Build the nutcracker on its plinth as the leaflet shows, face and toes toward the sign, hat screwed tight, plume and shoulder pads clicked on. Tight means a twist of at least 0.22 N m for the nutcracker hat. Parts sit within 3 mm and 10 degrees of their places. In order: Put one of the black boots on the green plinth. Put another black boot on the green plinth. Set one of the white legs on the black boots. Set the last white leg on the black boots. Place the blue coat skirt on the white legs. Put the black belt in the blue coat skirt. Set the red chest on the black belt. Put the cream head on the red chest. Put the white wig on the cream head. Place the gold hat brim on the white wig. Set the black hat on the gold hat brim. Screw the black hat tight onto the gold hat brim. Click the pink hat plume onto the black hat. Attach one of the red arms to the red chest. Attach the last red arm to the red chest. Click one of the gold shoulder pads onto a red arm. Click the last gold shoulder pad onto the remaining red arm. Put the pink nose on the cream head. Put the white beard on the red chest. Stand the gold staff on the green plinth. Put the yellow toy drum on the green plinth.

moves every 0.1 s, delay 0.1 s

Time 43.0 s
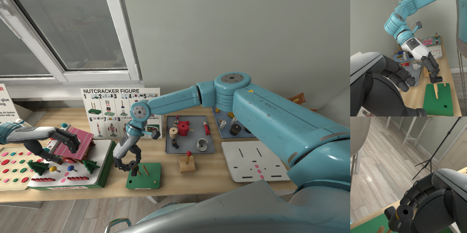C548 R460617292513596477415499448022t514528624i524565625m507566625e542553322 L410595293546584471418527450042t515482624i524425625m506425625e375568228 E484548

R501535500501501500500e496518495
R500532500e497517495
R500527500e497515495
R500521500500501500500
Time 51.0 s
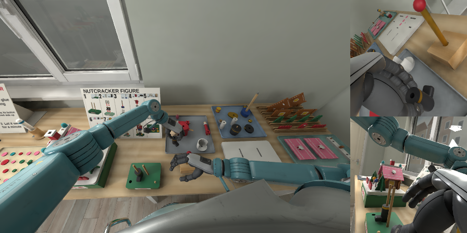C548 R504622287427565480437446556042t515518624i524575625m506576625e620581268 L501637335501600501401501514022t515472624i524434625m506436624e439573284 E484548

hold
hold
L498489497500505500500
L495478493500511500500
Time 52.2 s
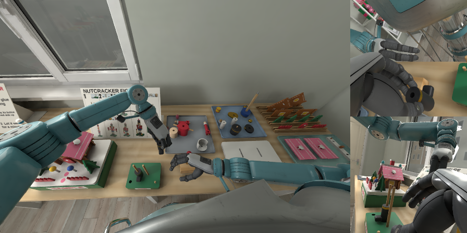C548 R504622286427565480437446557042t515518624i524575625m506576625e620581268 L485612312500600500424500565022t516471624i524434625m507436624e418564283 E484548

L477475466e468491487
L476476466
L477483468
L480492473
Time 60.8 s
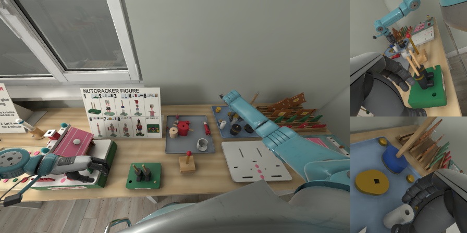C548 R598644373500600500599500515037t515521624i524573625m506573625e591588299 L429621283534593489414526457043t515482624i524424626m507424626e371559217 E484548

Rt500502500i500499500m500499500
Rt501506498i500498499m500498499
Rt502512496i499496498m500496498
R500498500t502514496i499493498m500494498
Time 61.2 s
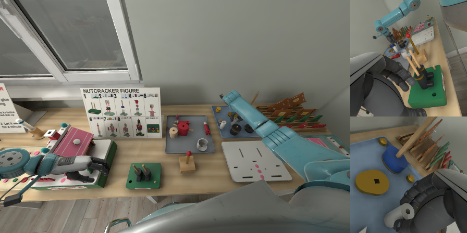C548 R598644373500600500599500515022t515529624i524566625m506566625e591588299 L429621283534593489414526457043t515482624i524424626m507424626e371559217 E484548

R500494500i499492498m500493497
R500490500
R501488501m500493498
R501487501t501513496
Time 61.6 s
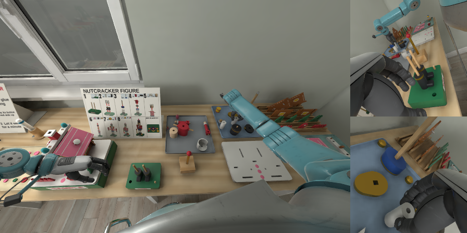C548 R598641373500600500599500515019t515530624i524565625m506565624e592587298 L429621283534593489414526457043t515482624i524424626m507424626e371559217 E484548

R500488500
R499493499
hold
R500500500
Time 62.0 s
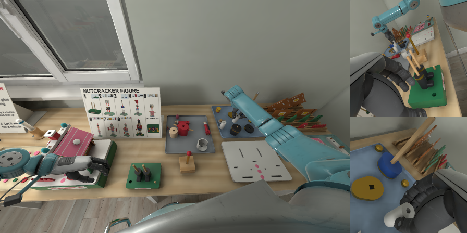C548 R598637373500600500599500515019t515530624i524565625m507565625e593586299 L429621283534593489414526457043t515482624i524424626m507424626e371559217 E484548

hold
R500498500500498500500
R495489499500491500500
R489480496500484500500
R477477492500477500500
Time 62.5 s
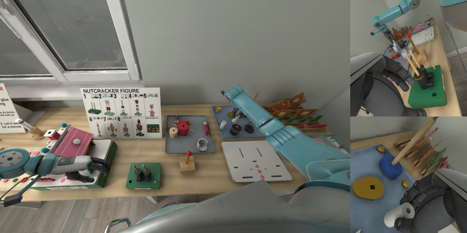C548 R598636373500600500598500518019t515531624i524565625m507565625e595586298 L429621283534593489414526457043t515482624i524424626m507424626e371559217 E484548

R467479489500472500500
R461482487500470500500
R460484485500470500500e516494489
R460485485500470501500
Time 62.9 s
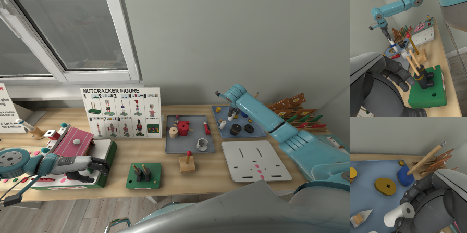C548 R585626369501600501583499556019t515531624i524565625m507565625e602585292 L429621283534593489414526457043t515482624i524424626m507424626e371559217 E484548

R460485485500470501500
R460486485500471500500
R460486486500471500500
R460486485500470501500
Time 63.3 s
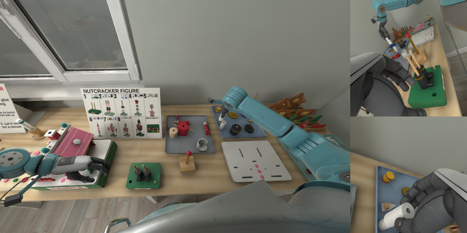C548 R569620363501600502555498583019t515531624i524565625m507565625e607583290 L429622283534593489414526457043t515482624i524424626m507424626e371559217 E484548

R461486483500470501500
R461487482500470500500
R461488481500470500500
R461489480500470501500e501494505
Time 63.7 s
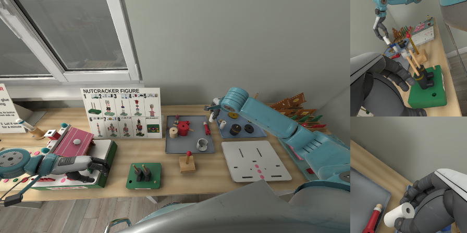C548 R550613355500600502508498600019t515531624i524565625m507565625e608581290 L429622283534593489414526457043t515482624i524424626m507424626e371559217 E484548

R462490479500470501500
R463490478500471501500
R463491477500471501500
R463491476500470500500
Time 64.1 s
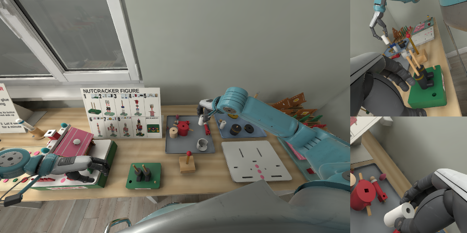C548 R534609346499600503465497593019t515531624i524565625m507565625e607580292 L429621283534593489414526457043t515482624i524424626m507424626e371559217 E484548

R464491475500470500500
R464492473500470500500
R465493473500470500500
R465494472500471501500
